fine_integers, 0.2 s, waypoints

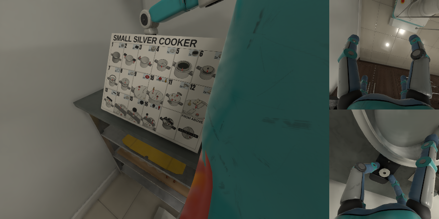R 498 -598 94, 0 -1 -100, 30 95 -1, 31, tips 0 -22 123, 94 0 110, 0 22 123, -94 0 110. L 300 298 167, 0 0 -100, -50 -87 0, 126, tips 0 73 123, 73 0 123, 0 -73 123, -73 0 123. Base. Head -60 38. Camera 119 -75 292, 39 -68 -62, -87 -50 0
49810,-59797,9384,4818,31017,-176,3071,0,-2225,12333,9427,0,11037,0,2186,12269,-9417,0,11045,29971,29752,16735,-30327,8113,10,12610,0,7271,12312,7278,0,12309,0,-7279,12308,-7277,0,12310,0,0,0,-10463,6624

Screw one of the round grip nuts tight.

49654,-59805,9296,867,31425,-63,3111,0,-2218,12330,9597,0,10848,0,2198,12265,-9653,0,10902,29978,29749,16733,-30327,8113,14,12610,0,7274,12311,7281,0,12308,0,-7281,12308,-7279,0,12308,-1,0,-1,-10435,6627
